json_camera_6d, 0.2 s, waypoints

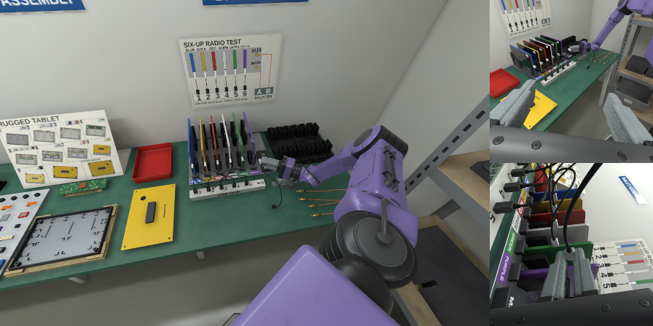R 80 -5 839, -94 -28 20, 1 -61 -79, 12. L -384 222 268, 61 -33 72, 72 61 -33, 94. Base. Head -42 47. Camera 1534, 0 -68 -73
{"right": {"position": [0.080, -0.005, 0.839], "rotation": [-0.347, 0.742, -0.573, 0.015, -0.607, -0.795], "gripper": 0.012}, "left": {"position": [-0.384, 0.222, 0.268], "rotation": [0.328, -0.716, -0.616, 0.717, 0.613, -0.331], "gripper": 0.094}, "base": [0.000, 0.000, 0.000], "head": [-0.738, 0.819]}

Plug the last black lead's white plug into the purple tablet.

{"right": {"position": [0.064, -0.003, 0.880], "rotation": [-0.411, 0.668, -0.620, 0.002, -0.680, -0.733], "gripper": 0.000}, "left": {"position": [-0.384, 0.222, 0.267], "rotation": [0.328, -0.716, -0.616, 0.717, 0.614, -0.331], "gripper": 0.094}, "base": [0.000, 0.000, 0.000], "head": [-0.737, 0.820]}
